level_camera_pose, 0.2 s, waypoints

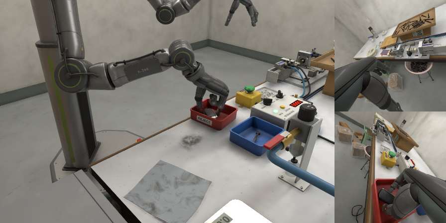R 146 465 814, 0 100 0, 98 0 18, 23, tips 18 27 148, 18 82 149, 8 53 75, -12 51 68, -26 50 61. L 371 289 1419, 0 100 0, -100 0 8, 114, tips 18 13 147, 25 -124 148, 5 -124 149, -15 -125 145, -33 -123 122. Camera 487, -1 49 87, 100 1 0
R536616454500600500598500518023t500500500i500500500m500500500r500500500l500500500 L593572605500600500400500508114t500500500i500500500m500500500r500500500l500500500

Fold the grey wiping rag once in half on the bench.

R536616454500600500598500519025i500503500m500498510r500497505l501498505
